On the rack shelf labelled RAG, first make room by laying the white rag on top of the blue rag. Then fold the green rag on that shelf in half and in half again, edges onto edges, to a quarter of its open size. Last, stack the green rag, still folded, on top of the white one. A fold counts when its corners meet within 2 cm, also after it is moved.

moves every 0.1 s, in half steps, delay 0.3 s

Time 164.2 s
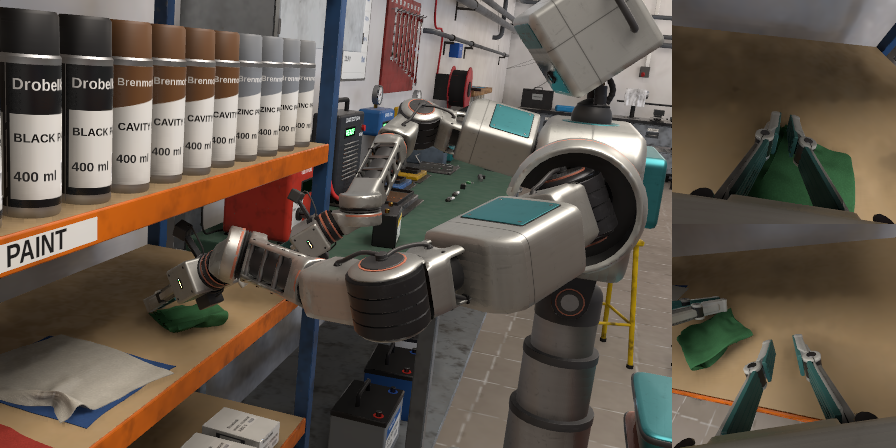C513 R466615602419559500500500600027e550539671 L430621569437555555563495578012e524575468

L504490495500500500506
L505486493499498502500
L507484492499496502510
L512484490497494503500
L517482487495492502505
L520480486494488504500
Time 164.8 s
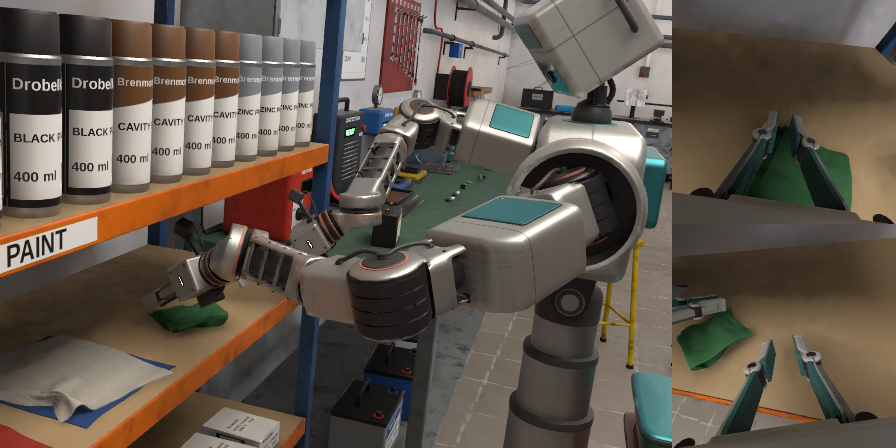C513 R466615602419559500500500600027e550539671 L430619569437555555563495578018e524575468

L520480486494488504500
L514486490
L506492494497494501500
hold
hold
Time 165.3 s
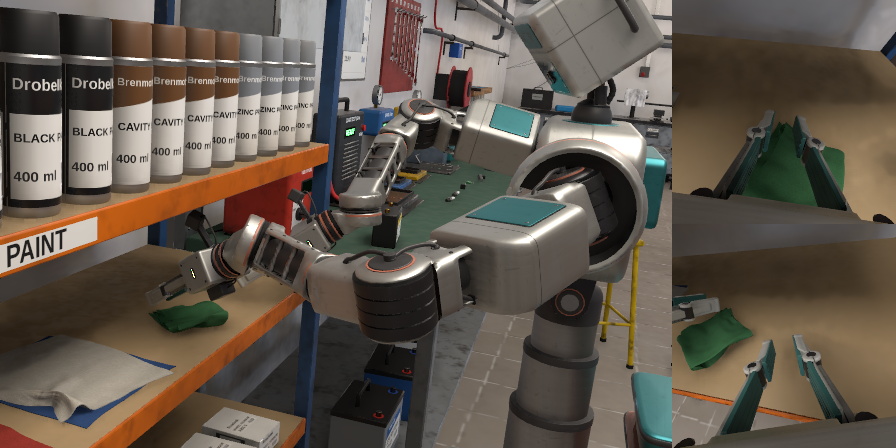C513 R466615602419559500500500600027e550539671 L433616567432555549558499582027e526575465

hold
hold
R477500481497486501495
R454502464495470502490
R435502451492458504500
